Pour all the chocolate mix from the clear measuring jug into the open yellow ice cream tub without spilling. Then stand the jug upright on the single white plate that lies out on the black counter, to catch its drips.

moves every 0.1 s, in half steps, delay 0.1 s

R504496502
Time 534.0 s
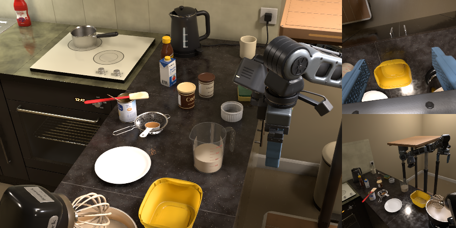C535 R554663441500600500471500404094e621643487

R504498502
Re503498499
Re506494496
Re509490495
Re511488496
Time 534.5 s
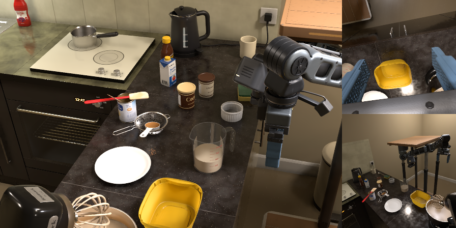C535 R554663441500600500471500404094e621643487

Re511486496
Re511486496
Re511486496
Re510486498
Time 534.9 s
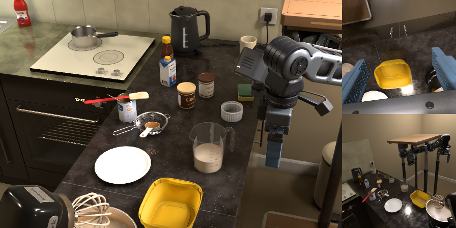C535 R554663441500600500471500404094e624640486

Re508486497
hold
R502494501e503492499
hold
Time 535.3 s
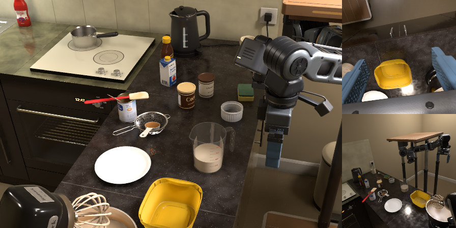C535 R554663441500600500471500404094e625637486

hold
hold
hold
R503494503
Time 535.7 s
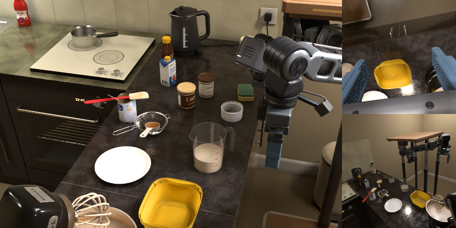C535 R554664441500600500471500404094e625637486

R503488503e500492500
R504472502e500476500
R504454502e500460500
R504444502e498450499
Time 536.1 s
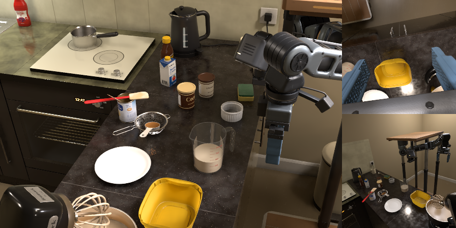C535 R554660441500600500471500404094e625635486

R504440502e497448501
R504446502e497452501
R501456503e498460499
R501464503e503464499
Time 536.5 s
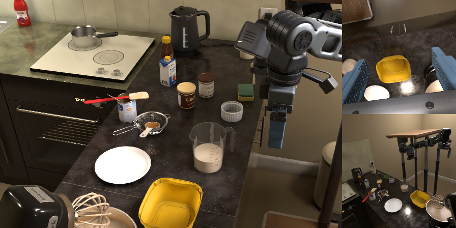C535 R554650441500600500471500404094e625624486

R504478502e503476499
hold
R504498502
hold
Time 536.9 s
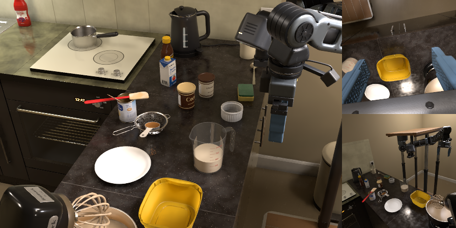C535 R554646441500600500471500404094e626619486

hold
R499508506500498500497
R495522511500498500494
R488548519500496500500
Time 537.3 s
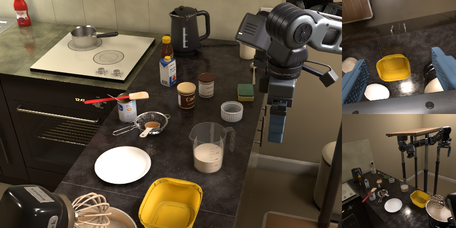C535 R554647441500600500472500404094e625620486

R482568527499494497490
R477590538499490497500
R474598545501488498496
R471602553502488496500e500554496
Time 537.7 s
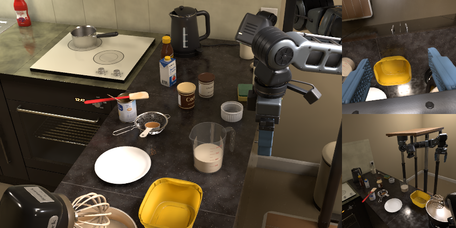C535 R549664447502600500477500403081e626629484

R467596560500488496496e496524498
R467594566500488496500e498498499
R472594571502486496496e490510498
R474586576501486498500
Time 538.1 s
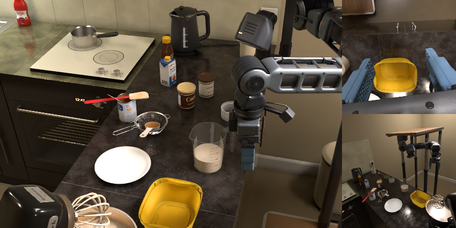C535 R542685460505600500486501401073e626636484

R476586586501486498496
R481574590500486496500e481542498
R484568598500484496497e477538499
R489562606502484496500e480540500
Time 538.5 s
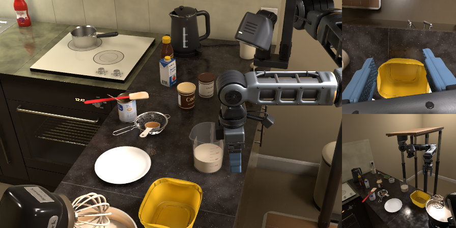C535 R537701475508600501495501400069e622643483

R495560613502484496500e480544502
R498554615500484496500e475540502
R502548616500484496500e471540503
R507540621502484494500e468542504
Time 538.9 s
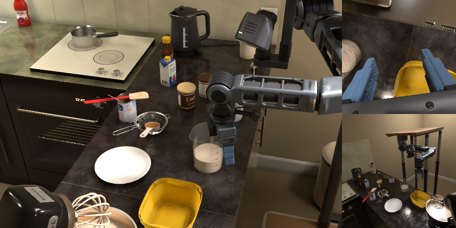C535 R535715500511599502509501400066e618652484

R511534620502484494500e465540505
R516528620502484496500
R523522619500484496500
R530518618500484496500
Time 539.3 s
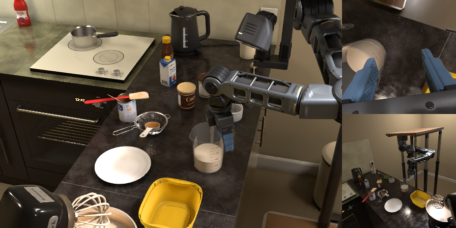C535 R536722522514599504519501402066e611660484

R533516615502486496500
R531512605502488496500
R526508592502488496500e458530512
R520506565502492496500
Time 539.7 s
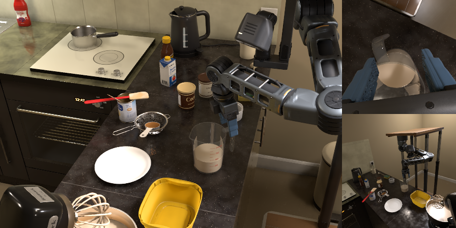C535 R543726548517598505530500405066e603669487

R515502541501494498500
R511498520
R506496507
hold
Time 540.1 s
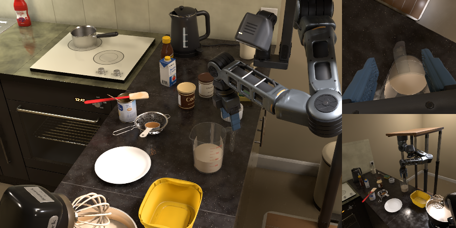C535 R545727555517598506533500406066e598672488

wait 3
R504494502
R506494502
hold
hold
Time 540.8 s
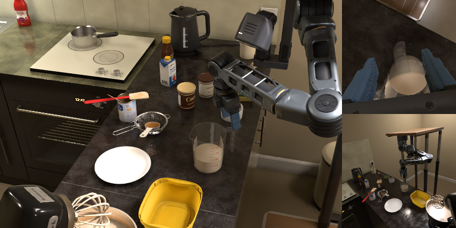C535 R545727555518598507533500406066e599672488

hold
R500504500498500504500
R498512499497500507500
R496524500494498513500
R492534499493496521500
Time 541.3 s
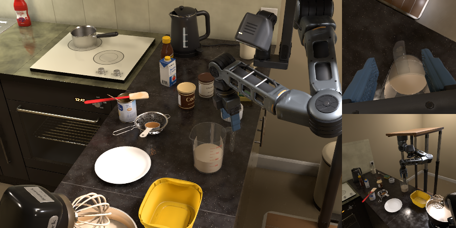C535 R545728555515599505533500406066e599673488

R490548498491496526500
R491556496489496530500
R489556495489496530500
R489548495490496528500
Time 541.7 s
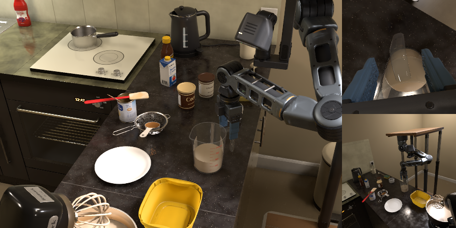C535 R542739554498600499536500407066e606679491

R491534496491498520500
R493524495494498515500
R495514496496500509500
R498508499498500506500
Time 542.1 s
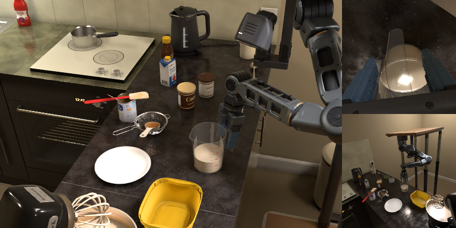C535 R540747553483598493538500407066e613684493

R500500500
hold
hold
R502498501500500500460
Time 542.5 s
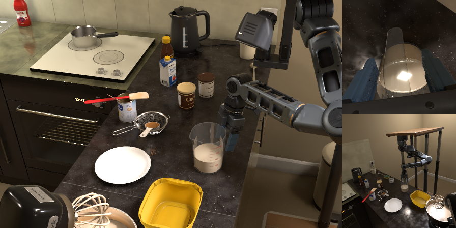C535 R539749553481598492538500407066e613685493

R502498501500500500460
R502496501499500502460
R504496502
R504496502500500500460
R502498501500500500460
R502498501500500500460
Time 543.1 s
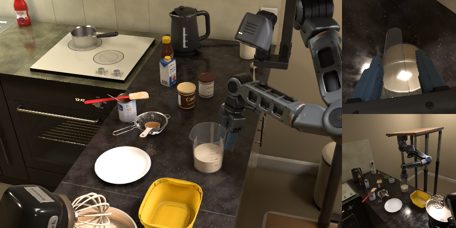C535 R539748553480598492538500407049e614685494

R502498501500500500464
R502496501
hold
hold
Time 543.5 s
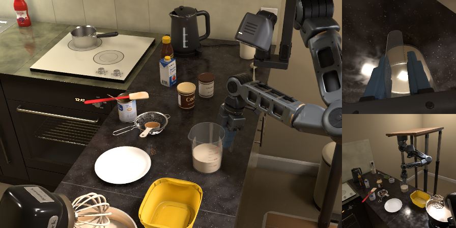C535 R539749553481598492538500407026e614685494

hold
R500490500
R496482500
R485466495
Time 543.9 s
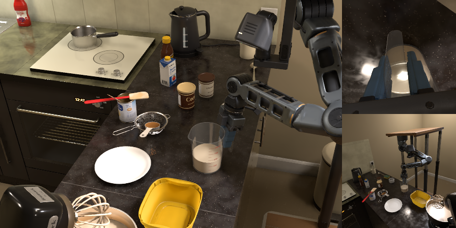C535 R539748553481598492538500407026e613684493

R474454489
R465446485
R461448485
R469458486
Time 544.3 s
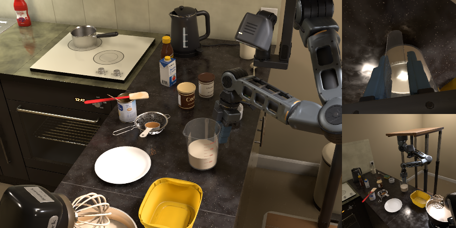C535 R535742551482598493538500407026e609682492

R482472490
R493484497
Re497494497
hold
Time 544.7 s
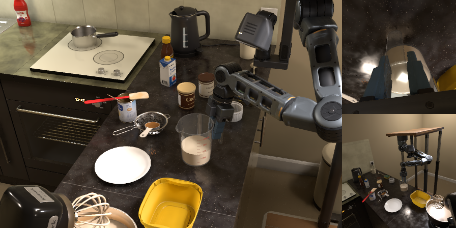C535 R529736548482598493538500407026e605679491

hold
R499496502498496504500
R495498502498490504500
R490500502499484502500
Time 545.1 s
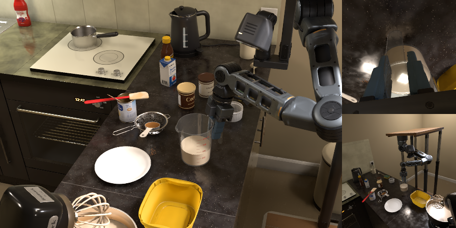C535 R529736549481598492539500408026e604679490

R487500501499476502500
R480502500499468502500
R480502502501464503500
R477502503502462501500
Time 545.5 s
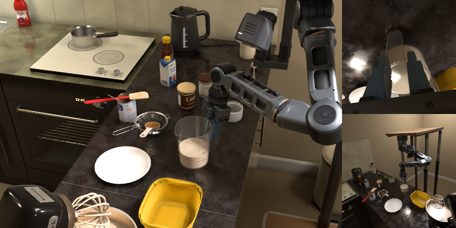C535 R526737548483598489551500414026e600684493

R476502500502462501500e470528520
R474502500500462500500e463514515
R475500498499462502500e459492504
R472498499502462501500e459494504
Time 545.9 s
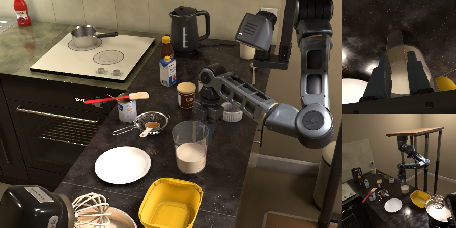C535 R520739548488598486575500434026e594690497

R470496500502462501500e457490503
R468494499503462499500e455484502
R466490498504462502500e465510515
R464488497504464500500e478542532
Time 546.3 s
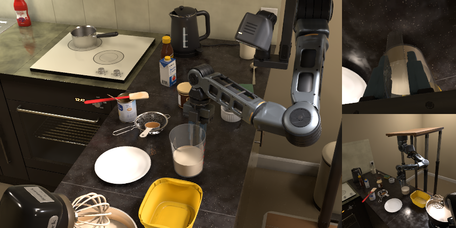C535 R514739548493599486590500457026e585687498

R462484497506464501500e477554542
R459482493506464501500e474536535
R458482491508462501500e472532534
R452478490510464502500e470530535
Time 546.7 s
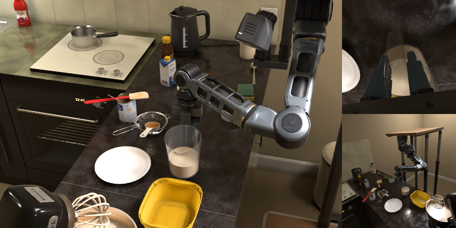C535 R506738547497600490599501483026e581696504

R449474491513464501500e465526535
R446470488513464501500e460516531
R443464480514466504500e462504523
R440458472515468505500e461506525
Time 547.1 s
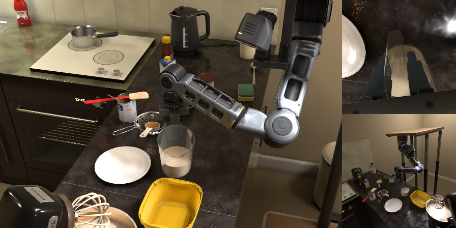C535 R495733545499600500599501510026e574701511

R439452465517468505500e462502523
R439450460520468509500e461498520
R442446453519470511500e465492515
R447444440521472511500e466492514
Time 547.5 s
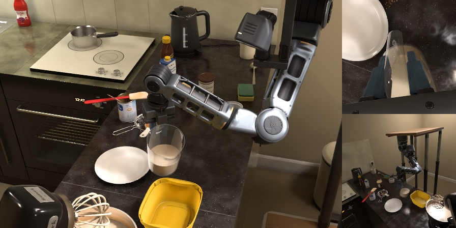C535 R483726539496599512595501530026e566702516

R453442432521474511500e468490512
R458444432520476513500e468490512
R466452442515478511500e468490514
R480466456509484508500e476494511
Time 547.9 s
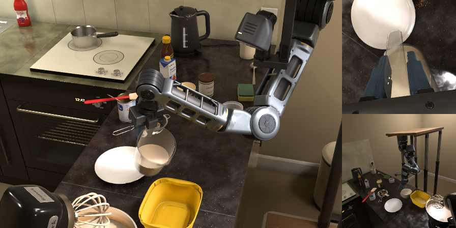C535 R471715525483594528586501550026e560701519

R489476469507490505500e485494504
R496484483
hold
R504492502497500501500
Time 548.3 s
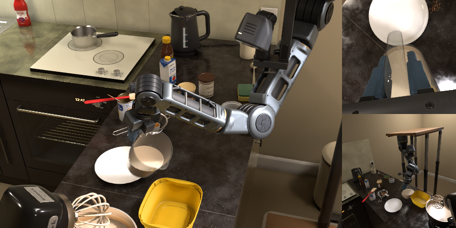C535 R467711517476592532582501558026e557700520

hold
R504494500498500499500
R504494502501500498500
R504498502502500501500
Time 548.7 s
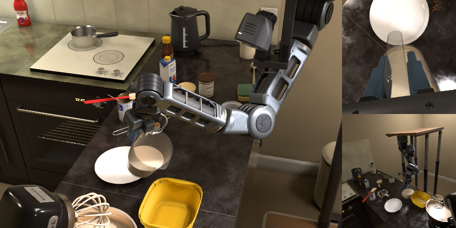C535 R467710517476592531582502558026e557700520

R503502499506500502500e509502493
R503508497508500506500e521502487
R506508496513500510500e529504484
R508508497519500512500e534510486
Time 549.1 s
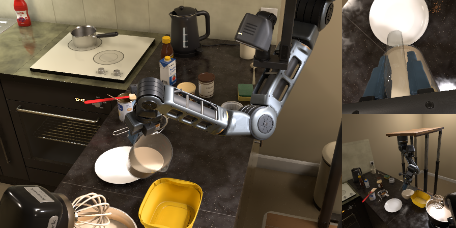C535 R467712517474590535582501558026e559700519

R507506494522500514500e529514493
R508500492520500515500e523516501
R510496491518500514500e517516505
R510494491517500512500e514512504
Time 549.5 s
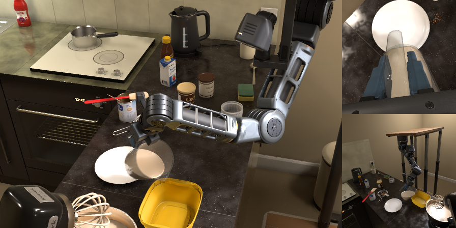C535 R468715516466581548582500558026e565703518

R510494491514500508500e512508503
R508490491511500509500e510506502
R508490492511500509500e508506501
R507492494512500507500e508506501
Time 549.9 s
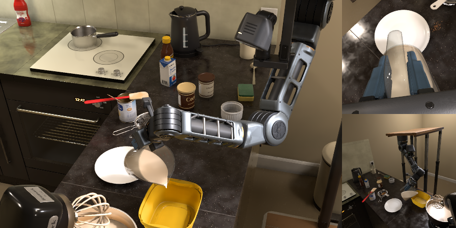C535 R469714514460573555582500558026e568706519

R508490492512500507500
R508490492511500509500
R510490491511500509500
R510490491512500507500
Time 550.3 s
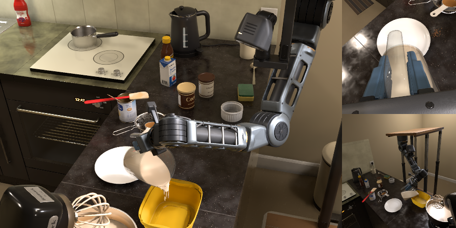C535 R470713513456565562582500558026e569707519

R509490493512500507500
R509490493511500509500
R510490491511500509500
R511488490511500509500
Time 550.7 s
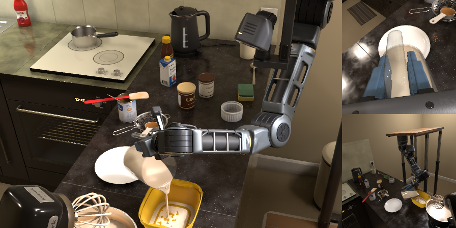C535 R472713511452556568581500558026e570708520

R511488490512500507500
R511488490513500510500
R510486491513500510500
R513484490511500509500
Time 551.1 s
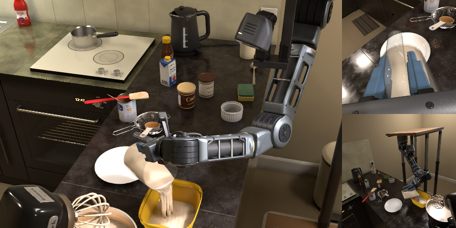C535 R473711509449548572582500558026e571709520

R513482490512500507500
R514482487512500507500
R514482487511500509500
R513484486511500509500
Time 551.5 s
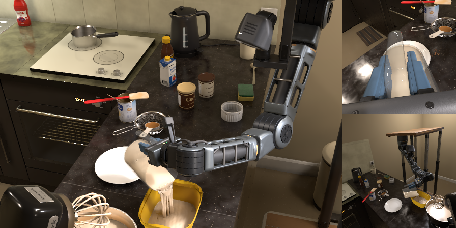C535 R476709506446537576581500558026e572709520

R510486487513500510500
R512484488513500510500
R514482487513500510500
R518482484515500511500
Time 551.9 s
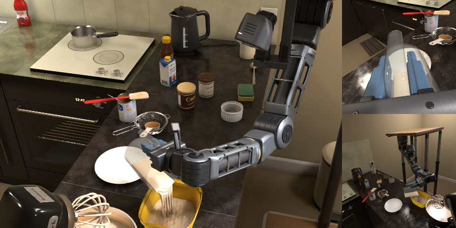C535 R478706503444526579581500558026e573709519

R517484481517500512500
R516486483515500511500
R513486486513500510500
R510490491510500507500
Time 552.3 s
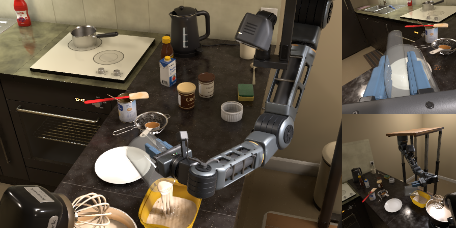C535 R480704499442514580581500558026e573709519

R507492494
hold
R504494502501500503500
hold
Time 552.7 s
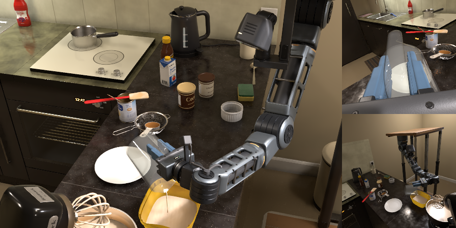C535 R481703497442508581581500558026e573708518

hold
R502496501
hold
hold
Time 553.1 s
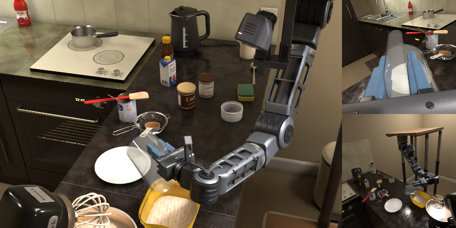C535 R482703497442507581581500558026e573708519

hold
hold
hold
R504494502
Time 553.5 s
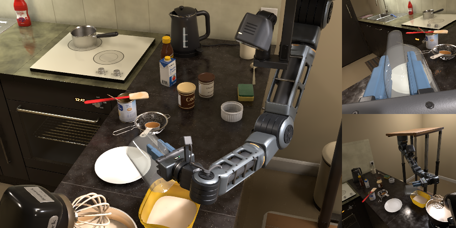C535 R481703497442507581581501558026e573708519

hold
hold
R503496503
hold
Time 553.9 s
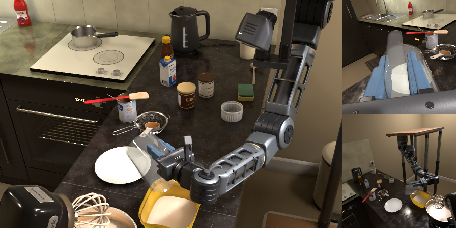C535 R482703497442507581581500558026e573708519

hold
hold
hold
hold
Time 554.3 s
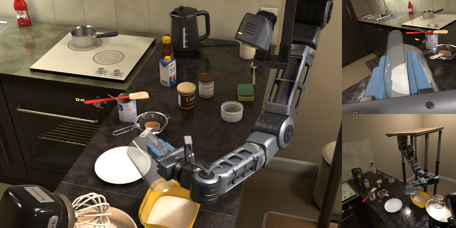C535 R482703498442507581581500558026e573709519

hold
hold
hold
hold
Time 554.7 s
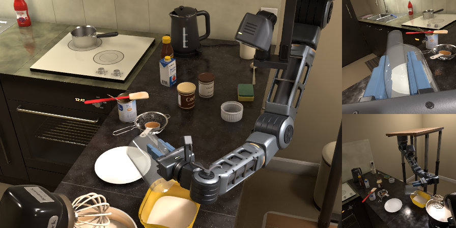C535 R482703498442507581581500558026e573709519

hold
hold
hold
hold
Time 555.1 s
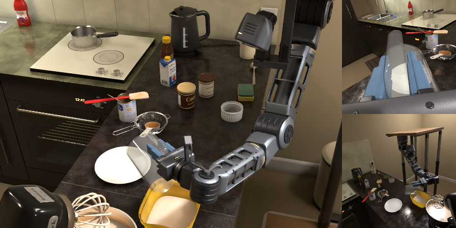C535 R482703498442507581581500558026e573709519

hold
hold
hold
hold
